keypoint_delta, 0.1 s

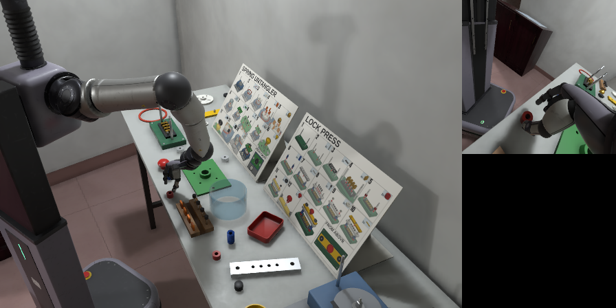R -218 839 1045, -27 94 -21, -62 -1 78, 23, tips 12 14 104, 13 64 105, 6 36 62, -8 34 55. Base. Camera 887, -1 57 82, 100 2 0

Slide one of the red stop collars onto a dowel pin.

R500500500498500504503500497t500500500i500500500m500500501r500500500 B500500500
